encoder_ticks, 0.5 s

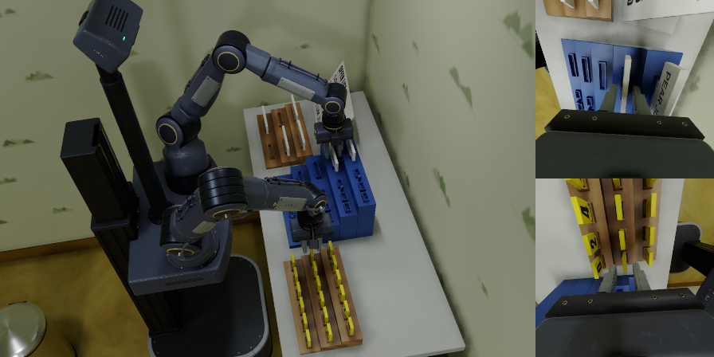R joints 10 24 15 116 -36 47 -60, 401 -218 103, 0 0 -100, -100 0 0, 29. L joints -33 45 -21 80 -5 63 -71, 527 73 162, 0 0 -100, 100 0 0, 28. Torso joints 505. Base. Camera 267 -1039 1370, 3 66 -75, 99 -13 -8
2167,2326,2213,3365,1634,2588,1361,29,1677,2556,1804,2956,1994,2769,1235,28,505,0,0,2048

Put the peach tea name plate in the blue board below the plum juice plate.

2167,2326,2213,3366,1634,2588,1361,29,1668,2489,1802,2930,1978,2859,1227,28,505,0,0,2048
